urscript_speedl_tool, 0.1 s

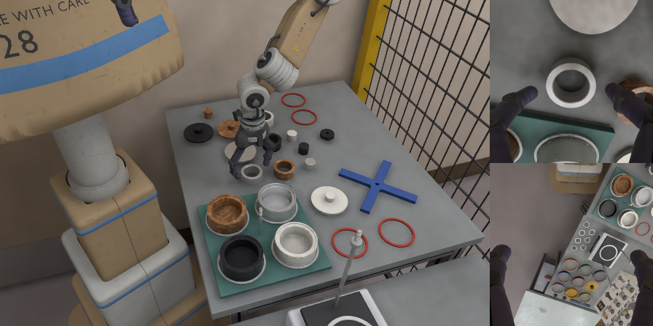R -179 155 342, 0 100 0, 78 0 63, 126, tips 0 -74 146, 0 74 147. L 14 699 718, 0 100 0, 85 0 53, 74, tips 0 45 146, 0 -45 147. Base. Camera 740, -1 69 72, 100 1 0

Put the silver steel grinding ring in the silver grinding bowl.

speedl(in_tool([0.000, 0.000, 0.000, 0.00, 0.00, 0.00]), a=5) # right
rq_move(0) # right
set_thumb([0.000, 0.000, 0.000]) # right
set_index([0.000, 0.000, 0.000]) # right
speedl(in_tool([-0.002, 0.002, 0.021, 0.00, 0.00, 0.00]), a=5) # left
rq_move(105) # left
set_thumb([0.000, 0.000, 0.000]) # left
set_index([0.000, 0.000, 0.000]) # left
set_base([0.000, 0.000, 0.00])
